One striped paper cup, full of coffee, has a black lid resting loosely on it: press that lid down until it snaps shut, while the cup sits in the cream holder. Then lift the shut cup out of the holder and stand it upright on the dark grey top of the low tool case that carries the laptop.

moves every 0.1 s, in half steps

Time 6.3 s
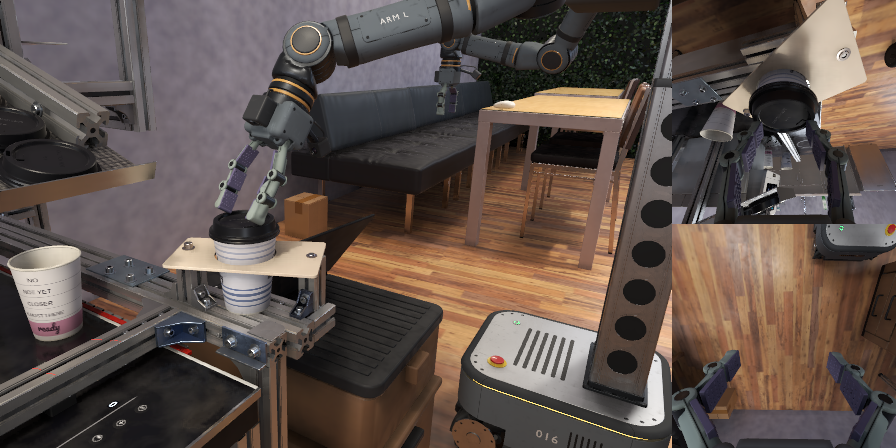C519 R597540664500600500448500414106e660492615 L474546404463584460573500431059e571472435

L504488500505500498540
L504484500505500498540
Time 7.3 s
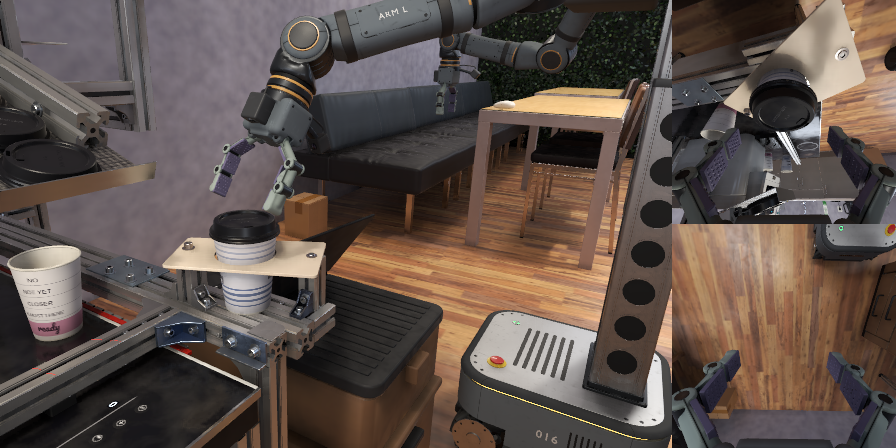C519 R596539663500600500448500414106e661492615 L474546404464585463573501431106e572471433

L499556497
L498556499
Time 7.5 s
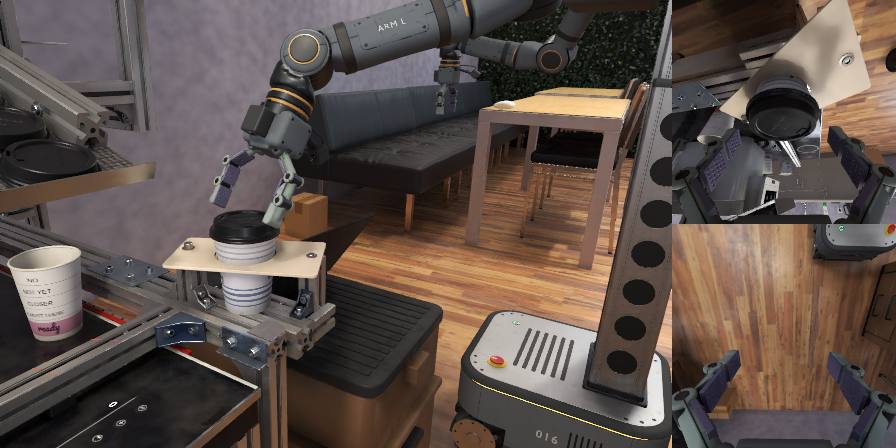C519 R596539663500600500448500414106e661492615 L474551404464585463573501431106e570473437

L500548500
L502532501
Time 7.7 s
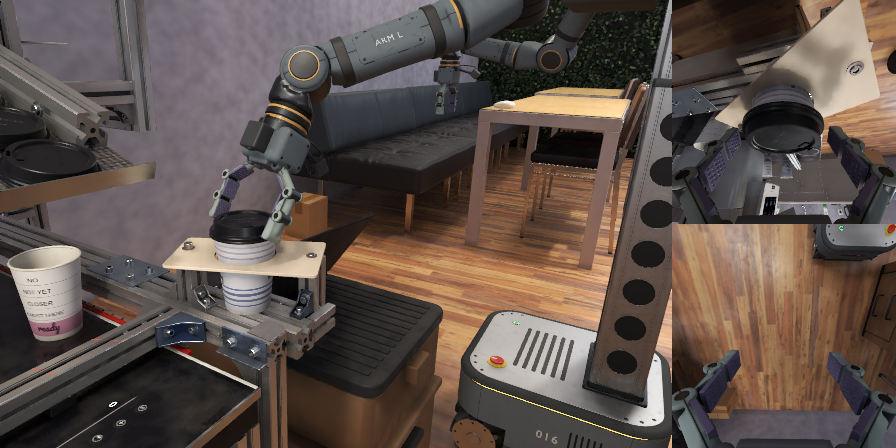C519 R596539663500600500448500414106e661492615 L474555403464586463573501431106e568475441

hold
hold
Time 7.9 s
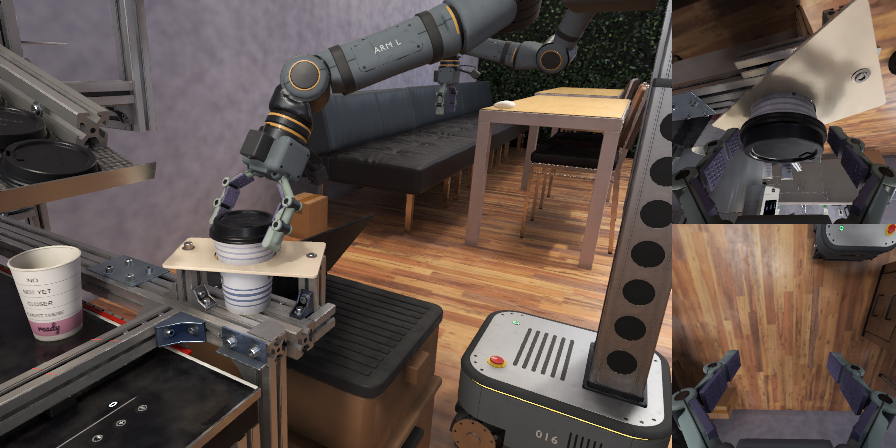C519 R596539663500600500448500414106e661492615 L474558403464585463573501431106e567475443

L502498501498500499482
hold
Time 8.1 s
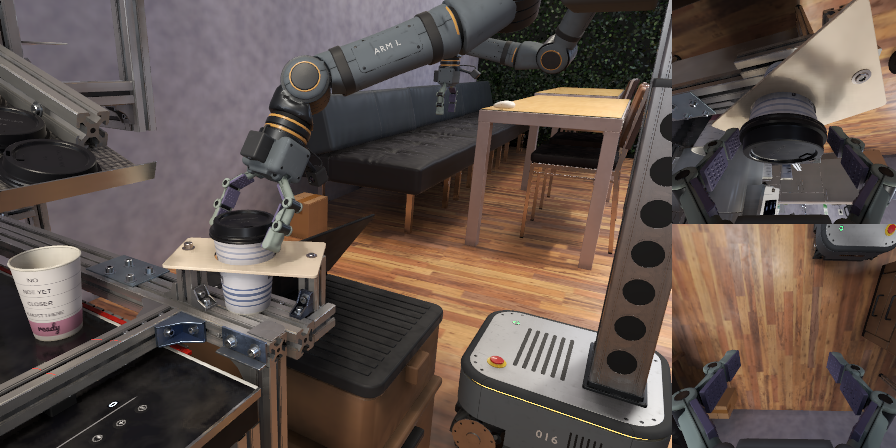C519 R596539663500600500448500414106e661492615 L474558403464585462573500431106e566475443

hold
hold
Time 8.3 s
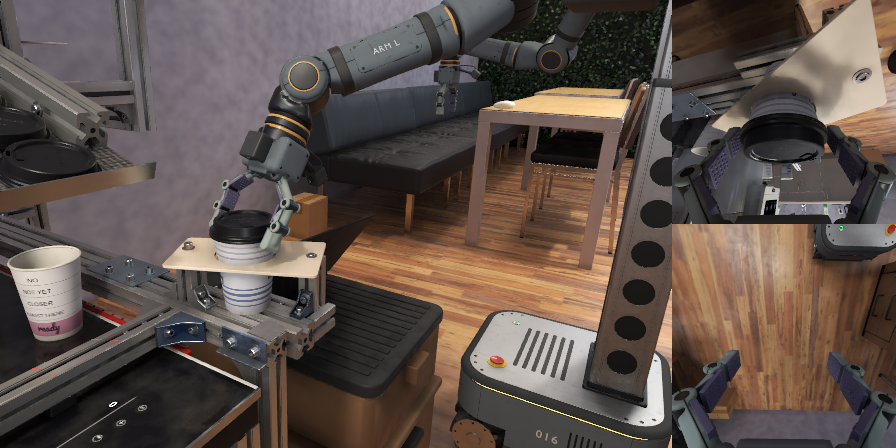C519 R596539663500600500448500414106e661492615 L474558403464585462573500431098e566475443

hold
hold
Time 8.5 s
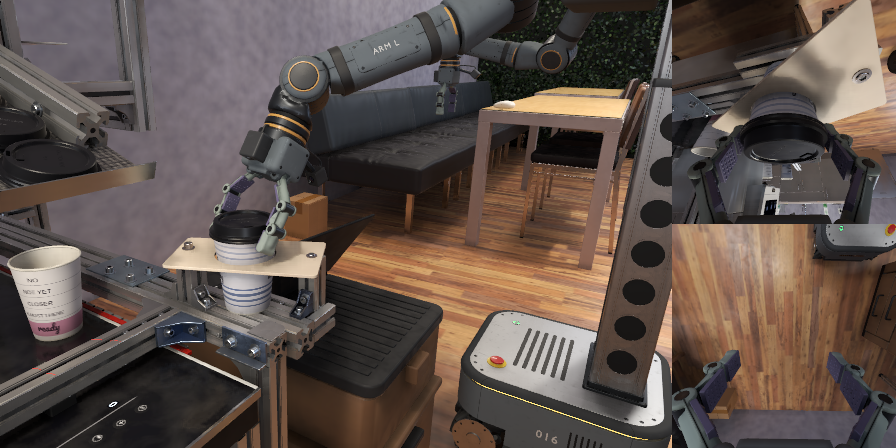C519 R596539663500600500448500414106e661492615 L474558403464585462573500431092e566475443

L504494500
L503478499501500503493
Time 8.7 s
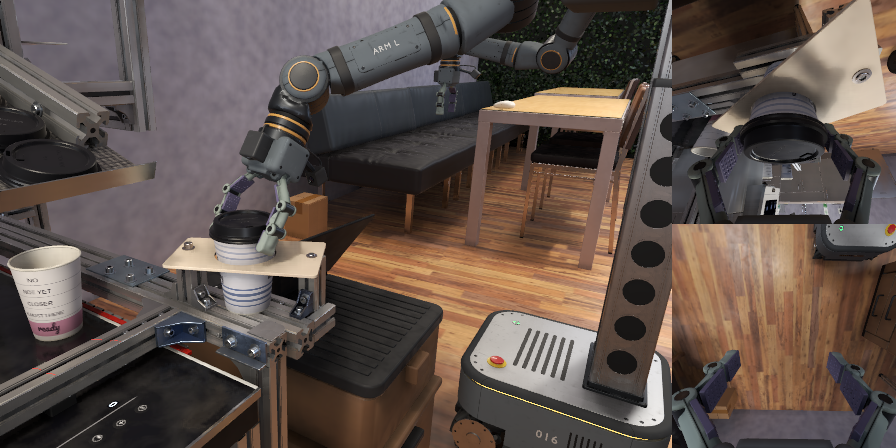C519 R596539663500600500448500414106e661492615 L474558403464585462573500431092e566475443

L503462499501500503504
L502460501
